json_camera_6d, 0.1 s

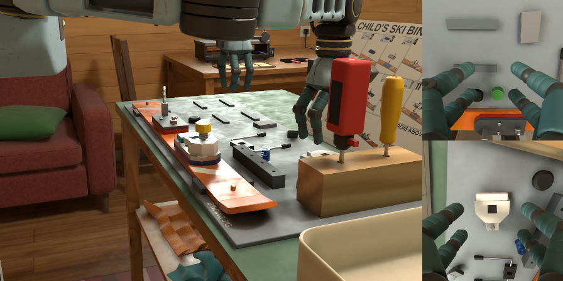R 210 -18 825, 0 95 30, -84 17 -52, 64, tips 19 -40 131, 19 40 131, -19 39 131, -19 -40 131. L 60 -143 1153, 0 95 30, 34 28 -90, 39, tips 19 28 131, 19 -28 131, -19 -28 131, -19 28 131. Base. Camera 1140, 0 -95 -30
{"right": {"position": [0.210, -0.018, 0.825], "rotation": [0.542, 0.250, -0.802, -0.840, 0.166, -0.516], "gripper": 0.064, "thumb": [0.019, -0.040, 0.131], "index": [0.019, 0.040, 0.131], "middle": [-0.019, 0.039, 0.131], "ring": [-0.019, -0.040, 0.131]}, "left": {"position": [0.060, -0.143, 1.153], "rotation": [0.940, -0.104, 0.324, 0.340, 0.283, -0.897], "gripper": 0.039, "thumb": [0.019, 0.028, 0.131], "index": [0.019, -0.028, 0.131], "middle": [-0.019, -0.028, 0.131], "ring": [-0.019, 0.028, 0.131]}, "base": [0.000, 0.000, 0.000]}

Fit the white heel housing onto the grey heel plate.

{"right": {"position": [0.210, -0.003, 0.830], "rotation": [0.550, 0.249, -0.797, -0.835, 0.169, -0.523], "gripper": 0.064, "thumb": [0.019, -0.040, 0.131], "index": [0.019, 0.040, 0.131], "middle": [-0.019, 0.040, 0.131], "ring": [-0.019, -0.041, 0.131]}, "left": {"position": [0.060, -0.143, 1.153], "rotation": [0.940, -0.104, 0.324, 0.340, 0.283, -0.897], "gripper": 0.040, "thumb": [0.019, 0.028, 0.131], "index": [0.019, -0.029, 0.131], "middle": [-0.019, -0.028, 0.131], "ring": [-0.019, 0.028, 0.131]}, "base": [0.000, 0.000, 0.000]}
